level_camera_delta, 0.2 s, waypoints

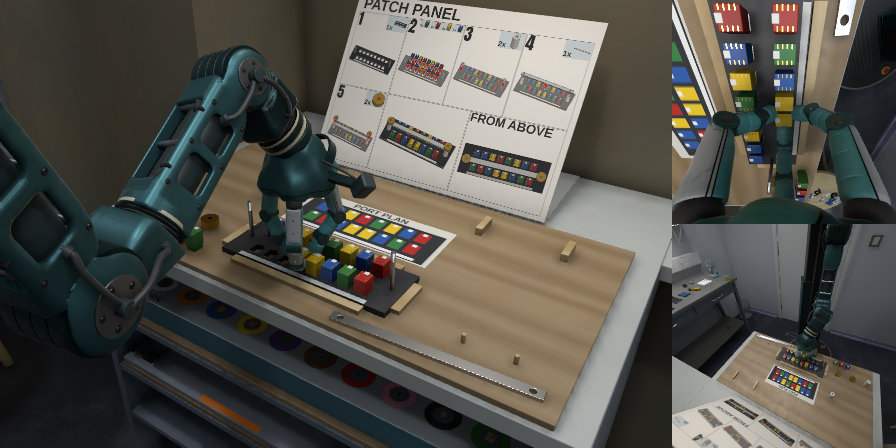R -46 426 652, -1 100 1, -90 0 -44, 14, tips 0 -17 151, 15 9 152, -10 6 148. Base. Camera 464, 0 51 86, 100 0 0

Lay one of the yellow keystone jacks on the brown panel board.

R504500497499500499486t500524486i470482478m521488485 B500500500
